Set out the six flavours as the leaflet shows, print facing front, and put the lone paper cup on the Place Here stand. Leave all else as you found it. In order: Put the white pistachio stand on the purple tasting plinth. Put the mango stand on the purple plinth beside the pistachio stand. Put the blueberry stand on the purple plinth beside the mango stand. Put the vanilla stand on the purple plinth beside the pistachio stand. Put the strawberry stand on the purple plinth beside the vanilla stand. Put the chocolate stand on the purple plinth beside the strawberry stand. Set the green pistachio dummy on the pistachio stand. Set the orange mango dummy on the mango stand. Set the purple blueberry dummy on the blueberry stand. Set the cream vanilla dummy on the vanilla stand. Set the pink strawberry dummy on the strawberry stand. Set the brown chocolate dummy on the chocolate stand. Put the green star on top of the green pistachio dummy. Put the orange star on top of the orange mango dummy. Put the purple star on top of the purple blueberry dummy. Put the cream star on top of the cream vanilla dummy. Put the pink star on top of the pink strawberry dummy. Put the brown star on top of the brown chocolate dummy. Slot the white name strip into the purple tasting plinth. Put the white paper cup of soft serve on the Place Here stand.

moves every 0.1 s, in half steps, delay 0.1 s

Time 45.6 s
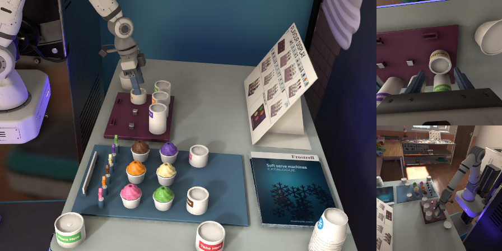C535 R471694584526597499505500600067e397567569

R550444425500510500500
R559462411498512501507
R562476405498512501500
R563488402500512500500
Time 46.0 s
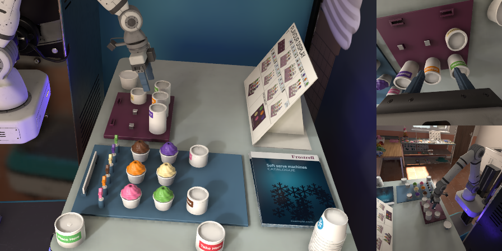C535 R482686567525597497512500599074e398567563

R564496404500512500500
R564502404499514498500
R564506404497514499500
R563510402497512499500
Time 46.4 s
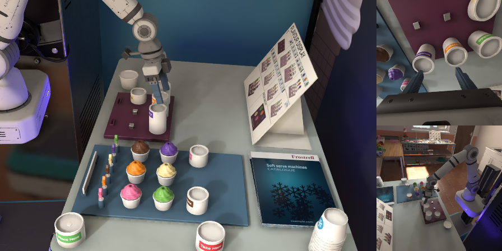C535 R495685547525597495521500598074e407571556

R565514401500512500500
R563518402500512500500
R562520405499512498500
R561524406499512498500
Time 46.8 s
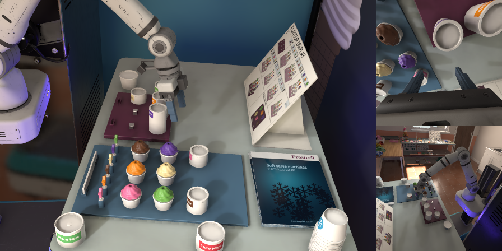C535 R507689528524597493529500596074e418579548

R560530409499512498500
R555532416498512501500
R547532431497510499500
R532530451499506498500
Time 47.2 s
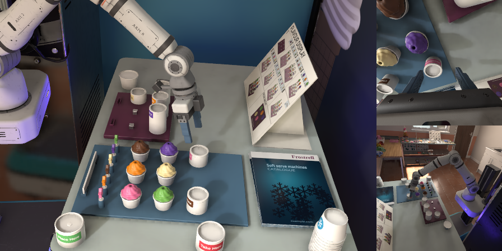C535 R518695511523597491536500593074e429589539

R519526472
R509516486500502500500
R503506496
hold
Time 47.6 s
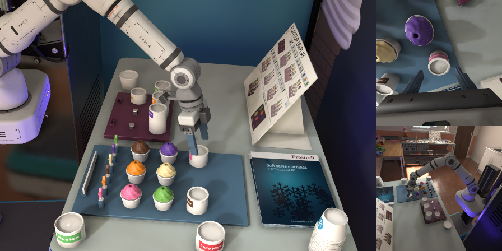C535 R521699507523597490538500593074e432593537

hold
hold
R501510502
R503520501
R503536501
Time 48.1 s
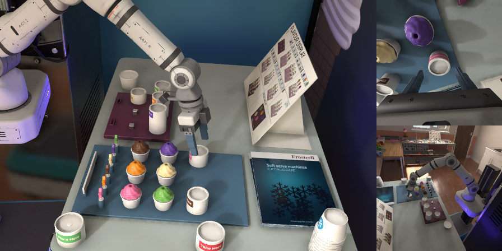C535 R521700507524597490538500593074e433594536

R503540501
R500536500
R500526500
R500512500
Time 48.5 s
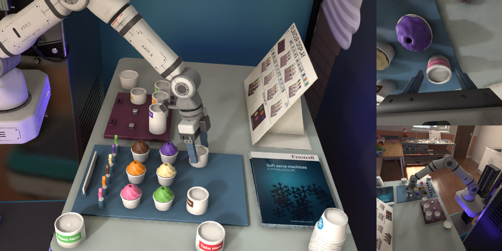C535 R521707507523597490538500593074e435597536

hold
hold
R498500501500500500474
hold
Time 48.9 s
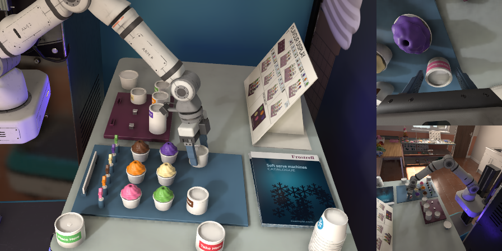C535 R521708507524597490538500593074e436598536

hold
hold
hold
hold
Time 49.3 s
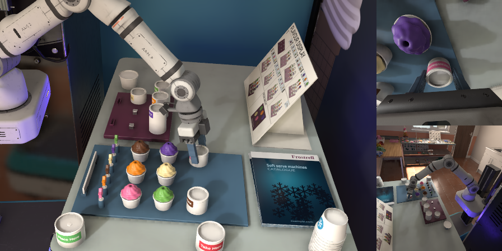C535 R521709507524597490538500593055e436598536

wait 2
R499490498500500500490
R498476501
R493456508499498498500
R482440521499496498500
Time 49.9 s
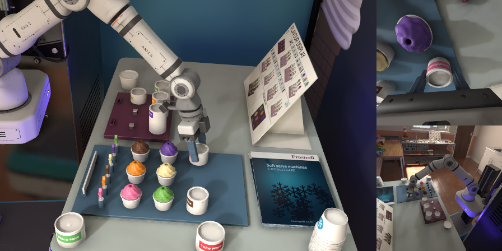C535 R521704507524597490538500593055e434595536

R464428538500494500500
R450426554501492502500
R439434567501488502500
R431444574500486500500
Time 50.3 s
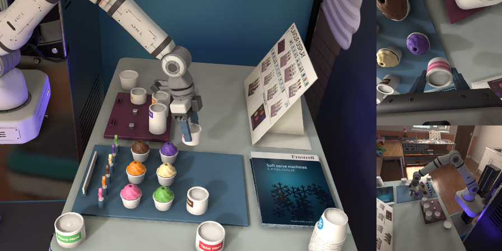C535 R512690517525597492532500595055e422583543

R426454578500486500500
R424460582501486502500
R422470583501486502500
R422478583501484502500
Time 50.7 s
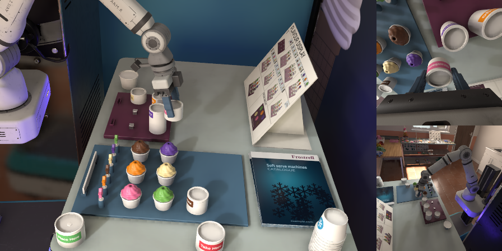C535 R497682534525597494523500597055e407572551

R421486586500484500500
R421496586500484500500
R421510586501486502500
R424524582501486502500
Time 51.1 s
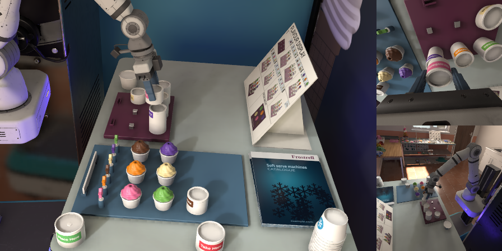C535 R481681551526596496512500599055e394566557

R432544576501488502500
R439562565501488502500
R458572545
R475570525502496499500
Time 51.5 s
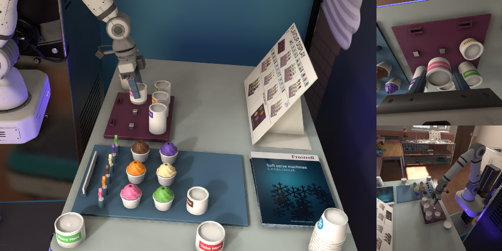C535 R469693564526597498505500600055e394566561

R490552510502498499500
R496532505
R498514501
R500506500
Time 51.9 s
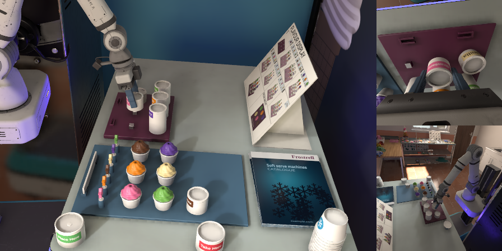C535 R468701565526597499504500600055e399568562

hold
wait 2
R500502500
R500506500
R500510500500498500500
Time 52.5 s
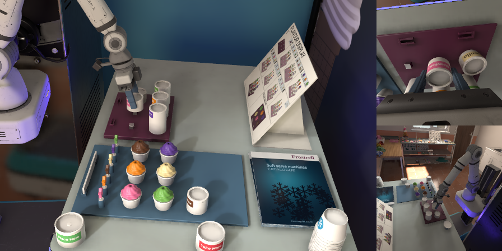C535 R468701565526597499504500600055e400568562

R500510500
R499510498
R500510500
R500512500
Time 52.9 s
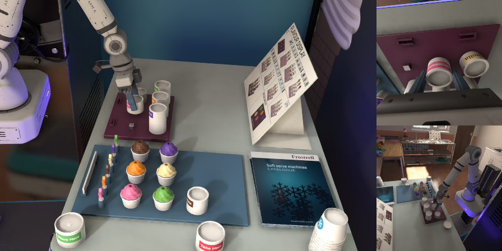C535 R468703565526597500503500600055e402569562

R500512500
R500512500
R500510500
R500508500
